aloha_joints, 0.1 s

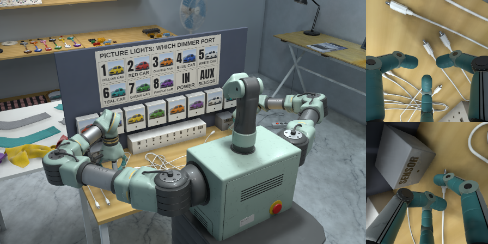R joints 91 65 -106 88 -126 48 28, 635 -467 47, 63 -3 -77, -77 4 -64, 27, tips 0 23 116, 18 10 147, -18 11 146. L joints 86 41 -84 99 -131 114 68, 515 213 67, 0 0 -100, 66 75 0, 31, tips 0 24 133, 20 -12 133, -20 -12 133. Torso joints 283. Base. Camera -626 583 924, 76 -45 -47, -51 -86 0
[1.503, 0.710, -1.474, 1.721, -2.278, 1.991, 1.193, 0.22, 0.000, 0.024, 0.133, 0.020, -0.012, 0.133, -0.020, -0.012, 0.133, 1.595, 1.132, -1.856, 1.534, -2.206, 0.832, 0.483, 0.19, 0.000, 0.023, 0.116, 0.018, 0.010, 0.147, -0.018, 0.011, 0.146, 0.283, 0.000, 0.000, 0.000]

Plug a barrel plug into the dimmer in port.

[1.503, 0.710, -1.474, 1.720, -2.278, 1.991, 1.193, 0.22, 0.000, 0.024, 0.133, 0.020, -0.012, 0.133, -0.020, -0.012, 0.133, 1.595, 1.131, -1.856, 1.533, -2.206, 0.832, 0.483, 0.17, 0.000, 0.018, 0.123, 0.018, 0.010, 0.147, -0.018, 0.010, 0.147, 0.283, 0.000, 0.000, 0.000]
